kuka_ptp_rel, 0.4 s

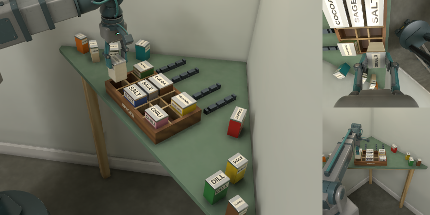R joints -33 97 46 53 0 -97 79, 515 302 140, 0 -1 -100, -72 -70 0, 44. Torso joints 630. Camera 782 -543 711, -11 74 -66, 99 14 0

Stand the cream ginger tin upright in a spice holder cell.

PTP_REL {A1 0.08, A2 -1.03, A3 0.1, A4 0.1, A5 0.00, A6 1.03, A7 -0.07}
GRIP(34.2)
